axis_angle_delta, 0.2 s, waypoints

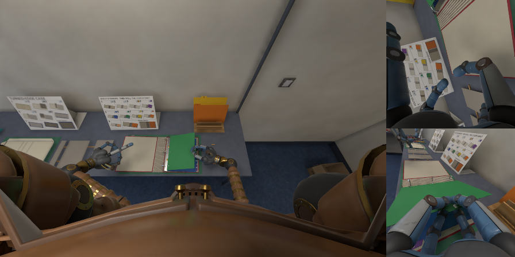R 436 0 96, 45 85 -27, 64 -51 -57, 0, tips 0 -9 178, 10 0 178, 0 11 178, -10 1 178. L 406 508 166, 65 -30 -70, -74 -44 -51, 24, tips 0 22 162, 143 0 160, 0 -22 163, -146 0 158. Base. Head 0 60. Camera 98 1 1011, 50 0 -87, 0 -100 0

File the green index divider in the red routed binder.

right position: 0.0 0.0 -0.6; rotation: 0.94 0.13 0.31 0.4; gripper: 0.0; thumb: 0.2 2.8 -2.1; index: -3.5 -0.2 -2.8; middle: 0.2 -3.8 -3.1; ring: 3.8 -0.2 -3.1
left position: 0.0 0.0 0.0; gripper: 2.4; index: 0.3 0.0 -0.3; middle: 0.0 0.0 -0.1; ring: 0.0 0.0 0.0
base: 0.0 0.0 0.0
